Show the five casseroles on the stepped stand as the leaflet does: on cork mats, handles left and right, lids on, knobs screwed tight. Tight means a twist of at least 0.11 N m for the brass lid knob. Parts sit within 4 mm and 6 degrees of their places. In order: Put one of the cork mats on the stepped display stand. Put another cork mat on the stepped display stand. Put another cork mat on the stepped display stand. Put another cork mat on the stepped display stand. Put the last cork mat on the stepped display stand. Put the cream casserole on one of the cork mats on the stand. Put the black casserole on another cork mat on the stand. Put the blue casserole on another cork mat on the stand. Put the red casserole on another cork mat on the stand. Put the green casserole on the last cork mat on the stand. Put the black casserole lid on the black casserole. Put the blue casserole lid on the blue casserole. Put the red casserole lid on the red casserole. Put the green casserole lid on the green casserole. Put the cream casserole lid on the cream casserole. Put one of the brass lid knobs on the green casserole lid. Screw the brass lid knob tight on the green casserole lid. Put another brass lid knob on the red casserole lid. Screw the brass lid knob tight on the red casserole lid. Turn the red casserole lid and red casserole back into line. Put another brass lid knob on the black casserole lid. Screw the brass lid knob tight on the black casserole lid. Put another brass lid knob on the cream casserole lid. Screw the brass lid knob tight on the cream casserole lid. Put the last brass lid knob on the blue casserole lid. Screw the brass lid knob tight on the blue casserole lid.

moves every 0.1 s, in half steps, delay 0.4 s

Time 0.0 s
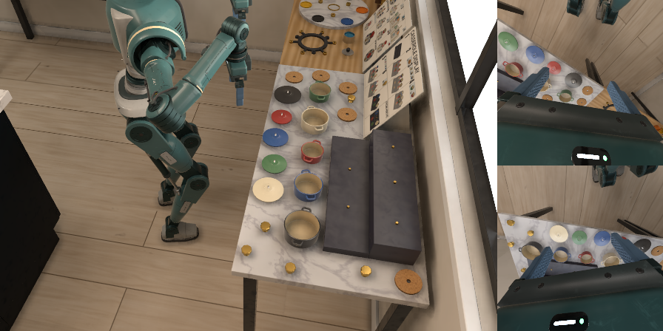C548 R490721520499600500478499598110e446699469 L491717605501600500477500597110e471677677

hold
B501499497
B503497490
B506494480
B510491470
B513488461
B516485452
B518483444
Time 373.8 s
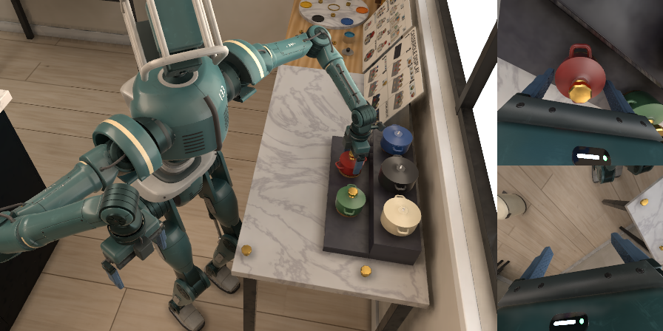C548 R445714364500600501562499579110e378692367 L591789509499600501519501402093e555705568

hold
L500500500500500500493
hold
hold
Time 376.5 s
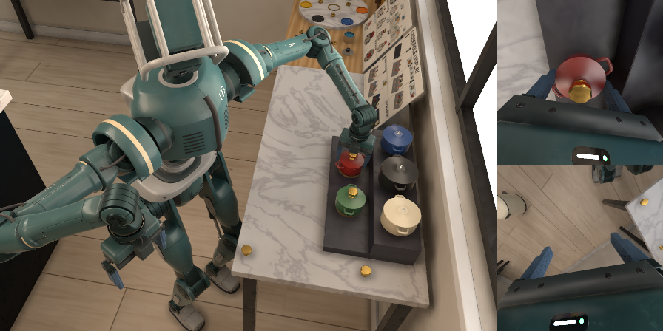C548 R445714364500600501562499579110e378692367 L590789509499600500593501463084e555706568

L500502500500478500500
L500500500500474500500
L500502500500472500500
L502502500500472500500
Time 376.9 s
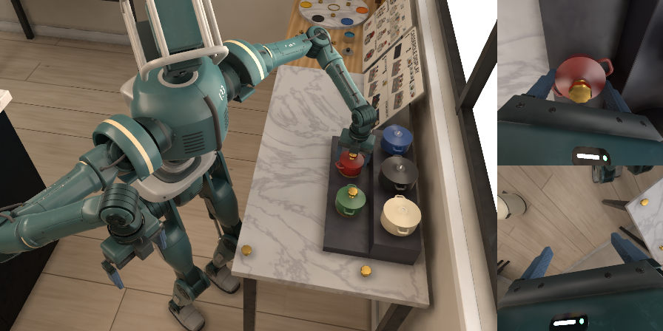C548 R445714364500600501562499579110e378692367 L590789509499600500595501468084e555706568

L500502500500470500500
L500502500500468500500
L500502500500468500500
L500502500500468500500
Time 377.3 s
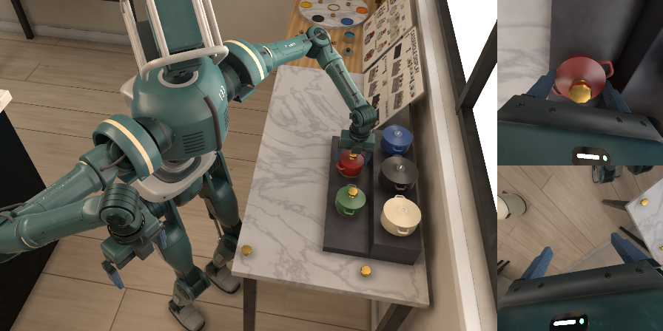C548 R445714364500600501562499579110e378692367 L591789508499600499599501487084e554706568

L500502500500468500500
L500500500500468500500
L500500500500468500500
L500500500500468500500
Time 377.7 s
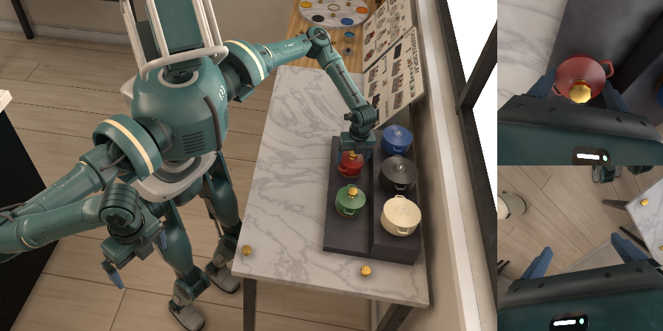C548 R445714364500600501562499579110e378692367 L591789508499600499599501510084e554706568

L500502500500470500500
L500502500500472500500e502494498
L500502500500476500500
L500502500500480500500
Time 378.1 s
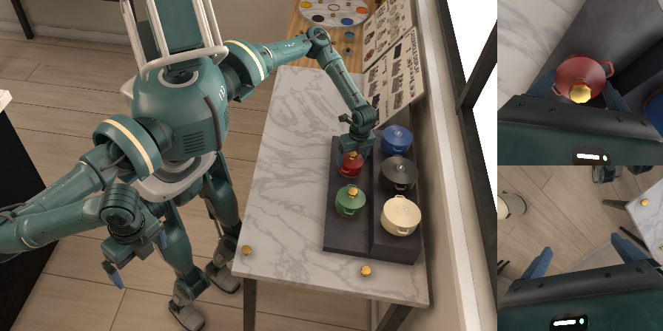C548 R445714364500600501562499579110e378692367 L591789508500600499594501534084e554706568

L500502500500484500500
L500502500500490500500
L500502500500494500500
L500502498500496500500
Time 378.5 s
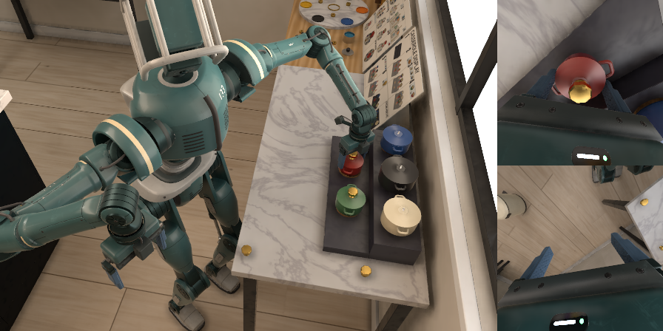C548 R445714364500600501562499579110e378691367 L591789508500600499585501552084e555706568

hold
hold
L500502500
hold
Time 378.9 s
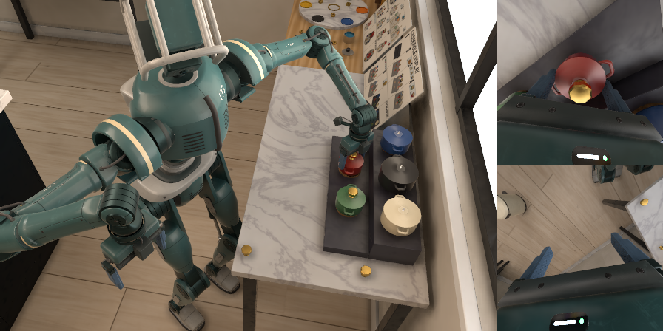C548 R445714364500600501562499579110e378691367 L591789508500600499581501558084e555706568

hold
L500500500500494500500
L500500500500490500500
L500500498500488500500
L500500498500490500500
L500502498500492500500
hold
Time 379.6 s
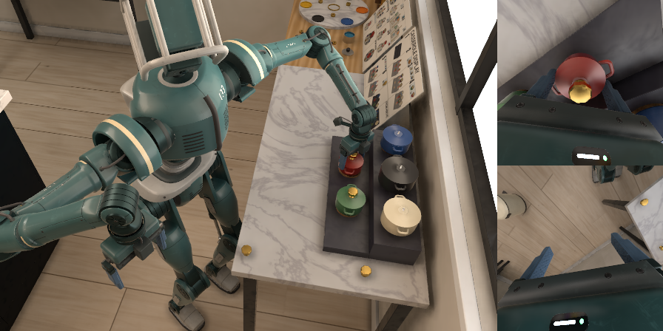C548 R445714364500600501562499579110e378691367 L591789508500600499580501560084e555706568

hold
L500502500
hold
hold
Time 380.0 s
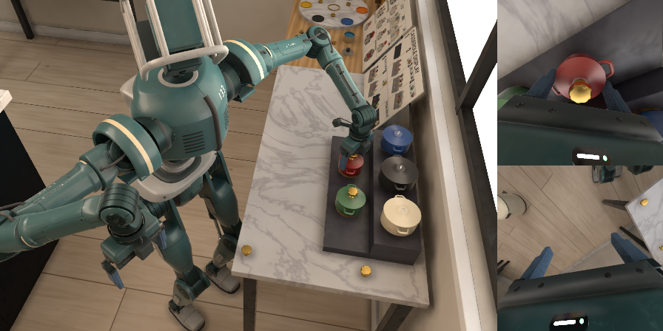C548 R445714364500600501562499579110e378691367 L591789508500600499575501566084e555706568

hold
L502502500
hold
hold
L504502501
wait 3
L504500501
hold
L504502501
L504502501
hold
hold
L506502501
hold
hold
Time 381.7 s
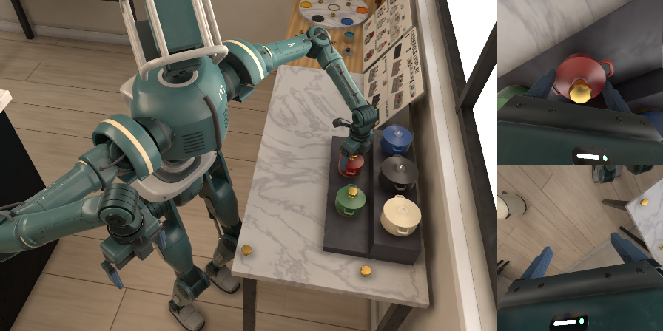C548 R445714364500600501562499579110e378691367 L591789508500600499575501566084e555706568

hold
L502502500500500498516
hold
hold
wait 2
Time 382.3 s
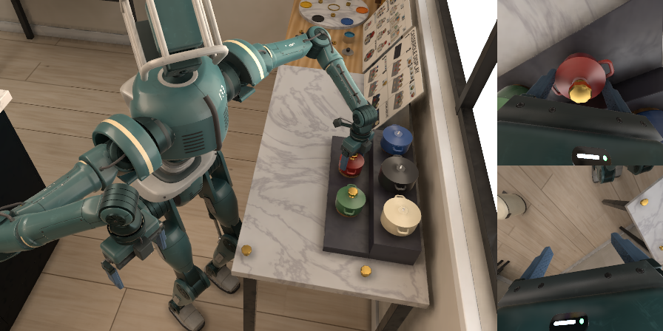C548 R445714364500600501562499579110e378691367 L592789508500600499575501566084e555706567

hold
L500498500500502500500
L498498500500504500500
L498496500500506500500
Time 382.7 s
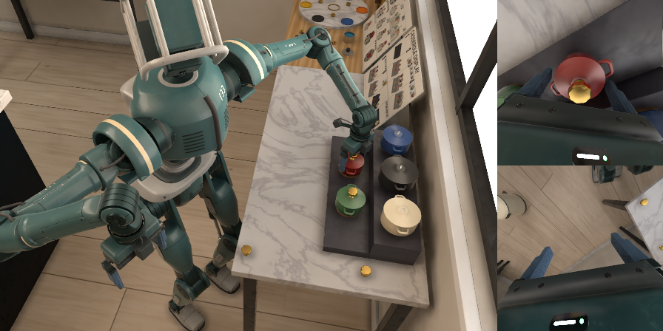C548 R445714364500600501562499579110e378691367 L592789508500600499575500566100e555706568

L498492502500506500500
L500486502
L500478502
L498472500
L498466498
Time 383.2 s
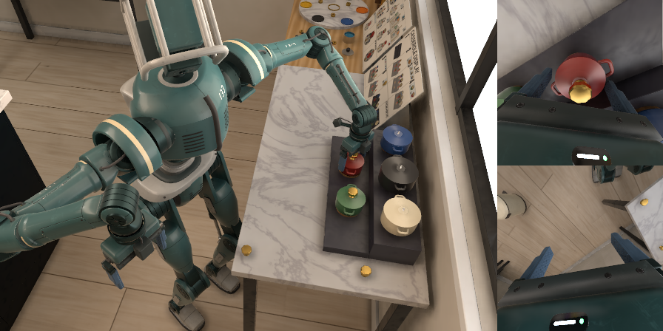C548 R445714364500600501562499579110e378691367 L591788508500600499577500564100e555706568

L500464498
L500468500
L498476500500498502500
L500482502
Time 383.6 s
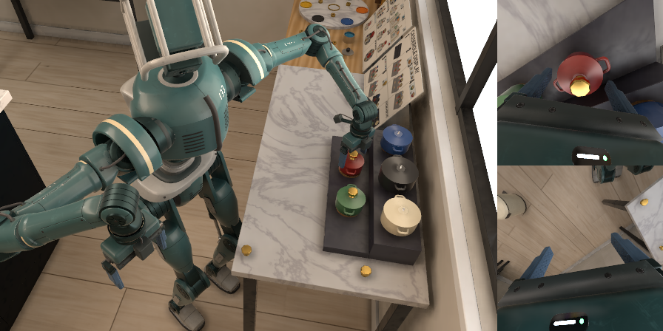C548 R445714364500600501562499579110e378691367 L591784508500600499578500563100e554704569

L502490500500498500500
L500496500
hold
hold
